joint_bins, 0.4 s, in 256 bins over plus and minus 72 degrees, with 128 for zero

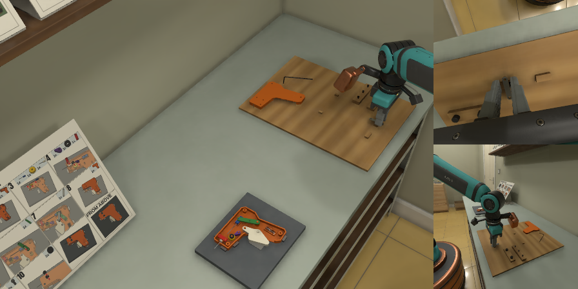R joints 22 1 112 0 67 -42, 601 -220 33, 0 0 -100, -34 94 0, 17. Camera -65 717 1060, 60 -34 -73, -53 -85 -4

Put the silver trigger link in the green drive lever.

128 128 128 128 128 128 38
